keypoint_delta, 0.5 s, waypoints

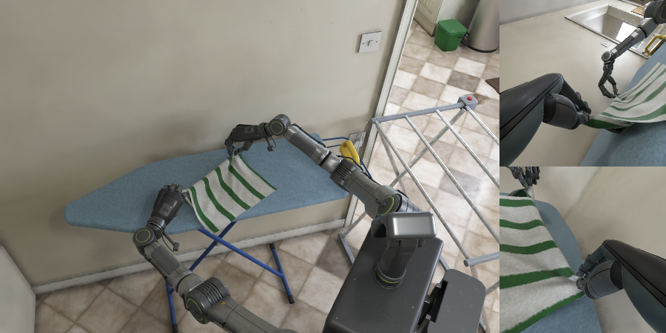R -50 1384 1356, -34 94 8, -94 -34 7, 0, tips 18 51 146, 25 67 148, 5 65 148, -15 61 144, -33 64 129. L -237 1328 1078, 12 52 85, -46 78 -42, 0, tips 17 -49 148, 27 -61 150, 4 -58 150, -15 -57 145, -32 -60 130. Camera 2313, 1 74 68, 100 -1 0

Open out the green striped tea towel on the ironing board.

R494517519504500505496497506t501509497i500493498m500498499r500500500l500501501 L501496514490502499489503500t503482494i498512496m502507497r500500500l500499500
